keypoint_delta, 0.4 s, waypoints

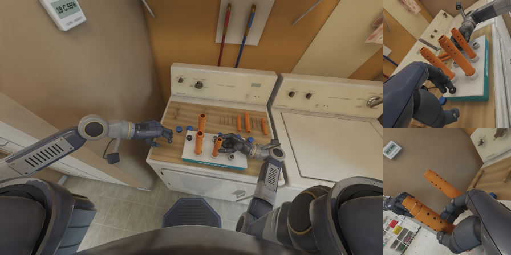R 118 500 248, -94 -1 -35, -35 -2 94, 19, tips 16 30 124, 24 64 125, 6 64 125, -10 43 56, -22 42 51. L -116 464 251, 26 96 9, -90 27 -33, 35, tips 15 -22 125, 24 -72 126, 7 -72 126, -10 -40 66, -21 -39 60. Base. Head 0 55. Camera 1565, 0 82 57, 100 0 0

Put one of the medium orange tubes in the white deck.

R500506500495500514505501486t501522492i498487496m500491497r500500500l501500500 L500499500497502498505499501t499501500i500499500m500500500r500500500l500499499 B500500500 E499500
